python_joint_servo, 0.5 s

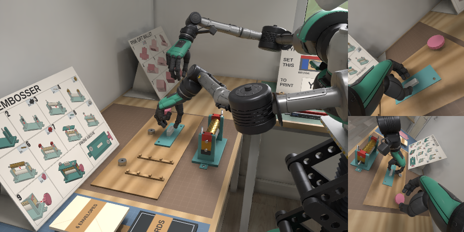R joints 69 66 -44 86 103 -78 -47, 552 -340 913, 0 1 -100, 50 87 1, 28, tips 15 25 124, 23 69 126, 6 68 126, -10 40 66, -21 39 60. L joints 85 -1 -88 71 40 -70 66, 572 -156 790, 0 0 -100, -97 22 0, 25, tips 15 -27 124, 23 -67 125, 6 -67 125, -10 -40 66, -21 -39 60. Torso joints 181. Base. Camera 459 859 1295, 9 -90 -42, -99 -10 1
right.servo_j([1.203, 1.159, -0.773, 1.495, 1.805, -1.364, -0.824])
right.gripper.move(0.028)
right.move_thumb(0.015, 0.025, 0.124)
right.move_index(0.023, 0.069, 0.126)
right.move_middle(0.006, 0.068, 0.126)
right.move_ring(-0.010, 0.040, 0.066)
right.move_little(-0.021, 0.039, 0.060)
left.servo_j([1.486, -0.021, -1.529, 1.241, 0.699, -1.219, 1.158])
left.gripper.move(0.025)
left.move_thumb(0.015, -0.027, 0.124)
left.move_index(0.023, -0.067, 0.125)
left.move_middle(0.006, -0.067, 0.125)
left.move_ring(-0.010, -0.040, 0.066)
left.move_little(-0.021, -0.039, 0.060)
torso.move(0.181)
base.move(0.000, 0.000, 0.000)

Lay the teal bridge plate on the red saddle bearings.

right.move_thumb(0.014, 0.024, 0.124)
left.servo_j([1.455, -0.028, -1.543, 1.214, 0.673, -1.186, 1.163])
left.move_thumb(0.015, -0.029, 0.124)
left.move_index(0.023, -0.065, 0.125)
left.move_middle(0.006, -0.065, 0.125)
left.move_ring(-0.011, -0.040, 0.066)
